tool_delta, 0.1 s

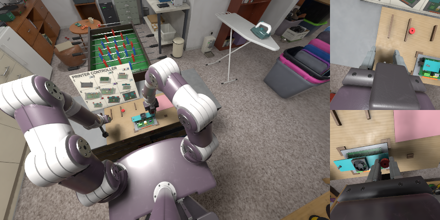R -93 712 407, 0 100 1, 94 0 35, 26. L -403 675 315, -24 87 43, 93 8 36, 51. Base. Camera 808, 0 86 51, 100 0 0

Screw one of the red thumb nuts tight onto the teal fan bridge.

R500500505500500500474 L500500500 B500500500
